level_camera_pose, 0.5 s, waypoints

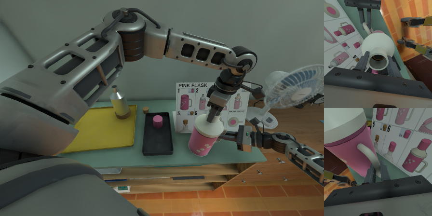R 293 466 306, -74 47 48, 54 0 84, 14. L 203 312 295, 0 100 0, -66 0 -75, 48. Base. Head 28 43. Camera 567, 0 68 73, 100 0 0
R573617326426547548554500584014 L551578324500600500434500425048 B500500500 E500500

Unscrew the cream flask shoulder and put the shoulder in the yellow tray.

R574617326426548547554500584000 L551572324500600500464500407038 E499500
